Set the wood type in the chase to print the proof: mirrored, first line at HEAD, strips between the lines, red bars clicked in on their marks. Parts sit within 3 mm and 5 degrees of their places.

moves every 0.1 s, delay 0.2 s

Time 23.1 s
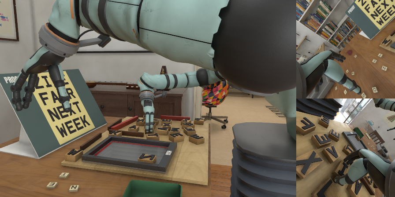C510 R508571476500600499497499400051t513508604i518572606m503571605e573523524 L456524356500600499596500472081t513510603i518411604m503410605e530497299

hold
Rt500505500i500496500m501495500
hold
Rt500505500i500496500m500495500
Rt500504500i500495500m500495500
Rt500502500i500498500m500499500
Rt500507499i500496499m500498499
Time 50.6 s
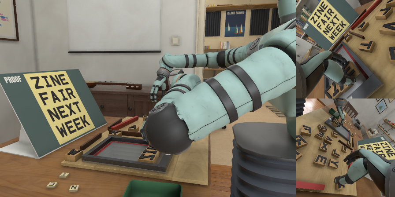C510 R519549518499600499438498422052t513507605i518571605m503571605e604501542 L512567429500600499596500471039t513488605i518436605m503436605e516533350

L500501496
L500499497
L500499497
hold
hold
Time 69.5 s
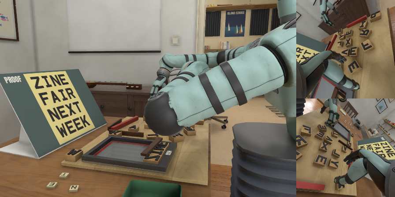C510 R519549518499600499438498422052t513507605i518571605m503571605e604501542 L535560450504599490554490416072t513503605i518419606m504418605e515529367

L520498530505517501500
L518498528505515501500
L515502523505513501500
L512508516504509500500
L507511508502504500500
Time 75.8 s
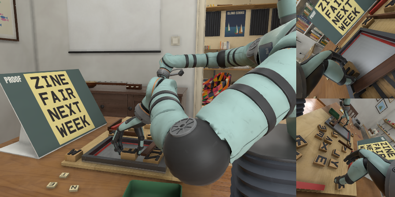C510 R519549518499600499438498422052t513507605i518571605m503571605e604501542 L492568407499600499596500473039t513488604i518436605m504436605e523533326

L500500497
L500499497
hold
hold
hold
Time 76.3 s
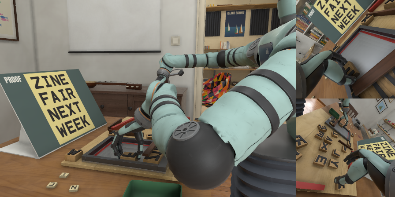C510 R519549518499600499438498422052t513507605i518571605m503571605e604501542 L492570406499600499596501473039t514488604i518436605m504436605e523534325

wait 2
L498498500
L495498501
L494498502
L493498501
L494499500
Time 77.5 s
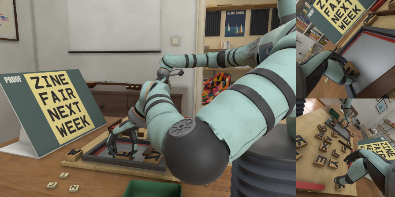C510 R519549518499600499438498422052t513507605i518571605m503571605e604501542 L488570407499600499596501473039t514488604i518436605m504436605e522533326

Lt500489498i499507499m500503499
Lt500496500i500502500m500501500
Lt500501500i500499500m500499500
Lt500501500i500499500m500499500
Lt500502500i500498500m500498500
Lt500502500i500498500m500497500
Lt500504500i500496500m500496500
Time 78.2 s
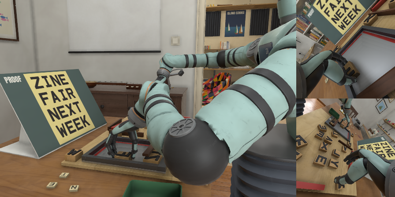C510 R519549518499600499438498422052t513507605i518571605m503571605e604501542 L487570407499600499596501473042t514490605i518435605m504435605e522533326

Lt500503500i500496500m500496500
Lt500501500
Lt499500500i500498500
Lt499499500
hold
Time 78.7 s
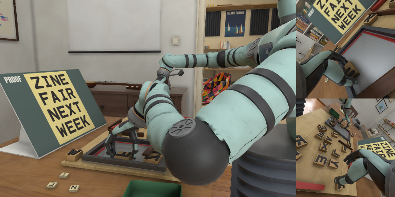C510 R519549518499600499438498422052t513507605i518571605m503571605e604501542 L487570407499600499596501473050t513493605i518430605m504430605e522533326

hold
L501490499
L502481499
L510479500500501500500
L519481500500502500500
L526489499
L530496499500502499500
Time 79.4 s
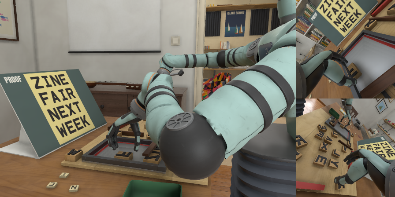C510 R519549518499600499438498422052t513507605i518571605m503571605e604501542 L490563407499600500596501472050t513492605i518430605m504430605e521531326

L528498499
L523499499500501500500
L516502500500501500500
L509505500
L504504499
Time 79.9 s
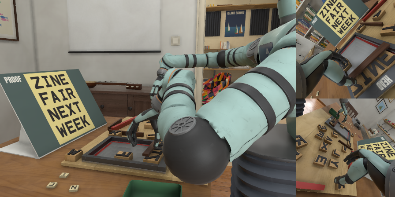C510 R519549518499600499438498422052t513507605i518571605m503571605e604501542 L504562407499600500595501469050t513492605i518430605m504430605e522532326

L502500499
hold
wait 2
Lt500494500i500506500m500505500
Lt500489500i500511500m500511500
Lt500496500i500502500m500501500
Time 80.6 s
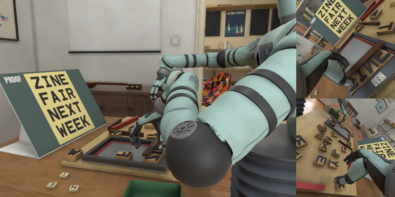C510 R519549518499600499438498422052t513507605i518571605m503571605e604501542 L506563407499600500595500469050t513492605i518430605m504430605e523534326

Lt500492499i499504499m500502499
Lt500498500i500504500m500503500
Lt500496500i500505500
Lt500498500
Lt500497500m499500500
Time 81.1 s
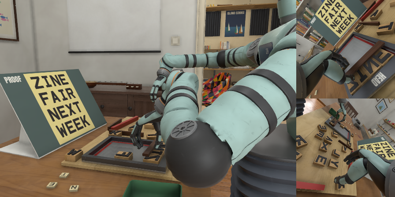C510 R519549518499600499438498422052t513507605i518571605m503571605e604501542 L506563407499600500595500469032t513483604i518439605m504437605e523534326

Lt500492498i500505499m500502499
Lt500499500i500501500m500501500
L500500499t500495499i500504499m500503499
L500501499t500503501i500498501m500501501
L501502499
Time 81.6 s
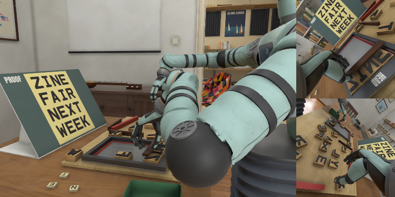C510 R519549518499600499438498422052t513507605i518571605m503571605e604501542 L506563407499600500595500469023t513478604i518443605m504440605e523534326

L501503499
L501503499i500499500
L501502499
L501502499
L501502499
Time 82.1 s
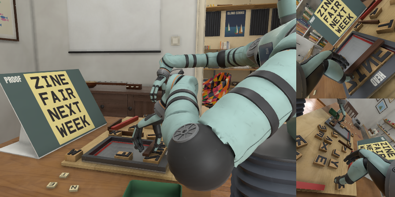C510 R519549518499600499438498422052t513507605i518571605m503571605e604501542 L505566407499600500595500469026t513480604i518441606m504441606e524535325

L500502499
L500502500
L501501500
L501500499
Lt500501500
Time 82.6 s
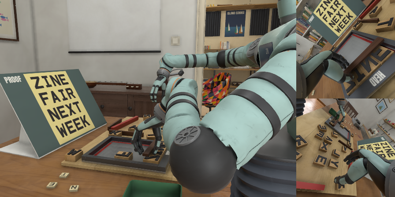C510 R519549518499600499438498422052t513507605i518571605m503571605e604501542 L505567407499600500595500469026t513480604i518441606m504441606e524535325

L501499499
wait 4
Lt500502501
Lt500498501i500504500m500504500
Lt500492500i500506500m500506500
Lt500494500
Lt500493500i500506500m500506500
Lt500494500i500506500m500505500
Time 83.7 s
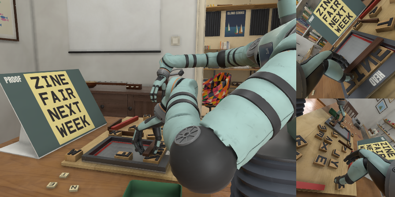C510 R519549518499600499438498422052t513507605i518571605m503571605e604501542 L506567407500600500595500469022t513479605i518444606m504444606e524535325

Lt500495498i500503499m500502499
Lt501491497i499504498m500502498
Lt501488496i499506497m500502498
Lt501488496
Lt501488497i500507498m500504499
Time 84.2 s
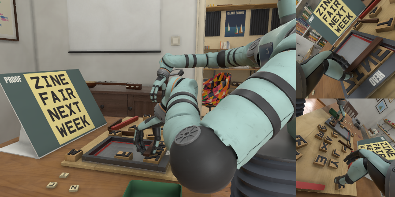C510 R519549518499600499438498422052t513507605i518571605m503571605e603501542 L505567407500600500595500469015t513475605i518448606m504448606e524535325

hold
hold
hold
R500496491498504501500t500503500i500497500m500497500 L500493500
R499493481497508503500t500508500i500495500m500495500 L501487500
R499492474496510505500t500510500m500495500 L501483500499500497500
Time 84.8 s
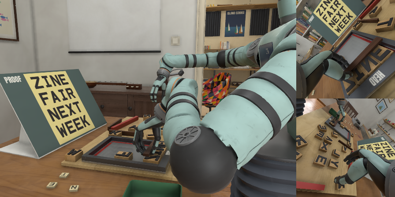C510 R519549518499600499438498422052t513507605i518571605m503571605e604501542 L505567407500600500595500469014t513474605i518447605m503447606e524535325

R499491469495512505500t500504500i500495500m500495500 L499482501498499494500
R500491468494514506500t500504500i500495500m500495500 L497485503497498491500
R501491467494515507500t500501500i500498500m500499500 L497488504497498489500
R500491467495514507500t500506499i500496499m500498499 L496490506496499488500
R499490466496514507500t500500499i500499500m500499500 L496491508496499487500
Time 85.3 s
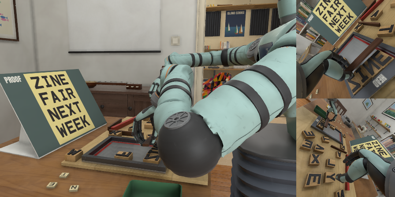C510 R518546503489599492423487437037t513515605i517565605m503565605e608499543 L505560408508600497595491470014t513474605i518447605m503447606e520530329

R499490466496514507500t500505499i500496499m500497499 L495493509497498487500
R500490466496514507500t500499500i500500501m500499500 L494494509497498488500
R500491466496514508500t500503500i500498500 L495494509496498488500
R499491466497514509500t500498501i500501501m500500501 L495494509497498488500
R498491466497514508500 L494494510497499488500
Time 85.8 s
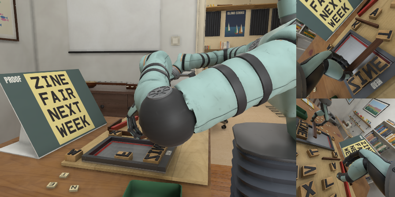C510 R516541485474596490412472462030t513519604i517561605m503562605e607500543 L503556413532594490591467475013t513474605i518447605m503447606e513522337

R497492465497515508500i500501500 L494494510497499488500
R495496465498515509500t500499500 L495495509497498488500
R494500465499515509500 L495495509498498488500e496495519
R493504466500514508500 L495494509498498488500
R492506466501514508500 L495495509497498488500
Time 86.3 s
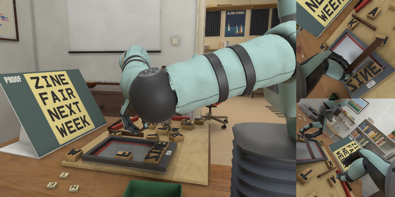C510 R514537466457590494411456489032t513517605i517562606m503562606e592522535 L500553418554583485581444481013t513473605i518447605m503447606e509516347

R493506467501514508500 L495495509497498488500
R493506469501513507500 L496495509498498488500
R494506472501509505500e484520461 L496495509498499488500
R495505476501504503500 L496495507498499489500
R495503482 L498497504499499494500
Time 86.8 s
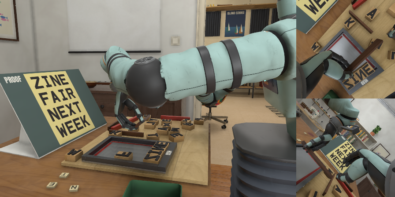C510 R508540449444582508419443512032t513517605i517562605m503562606e576545508 L498551424573566484565425487013t513473605i518447605m503447606e507511357

R496502487 L501498502t500489497i499508498m500505498
R499501493500500500500
R501499497
hold
hold
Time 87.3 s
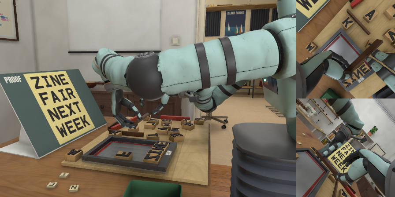C510 R506542440442581511421441515032t513517605i517562605m503562606e572549498 L497549426580558483557418489013t513474605i518448606m503448606e507509363

hold
hold
hold
R501499501
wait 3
R501501500498502501500
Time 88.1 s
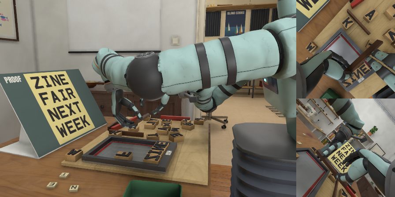C510 R506543440442581510421441515032t513517605i517562605m503562606e572549499 L497549426580558483557418489013t513474605i517448606m503448605e507509363

R500503500497503502500
R500505499497504502500
R500506499496504502500
R499507499496503502500
R497508500497503501500e500499502
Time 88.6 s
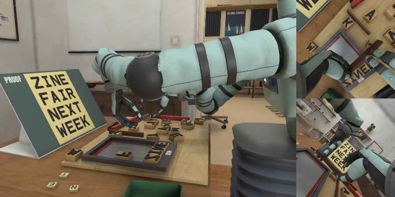C510 R505545440441580510423440521032t513517605i517562605m503562606e574551497 L497549426580558483557418489013t513474605i517448606m503448605e507509363

R496507500
R496505501
R498503500
R499502500 Lt499489496
R500501500
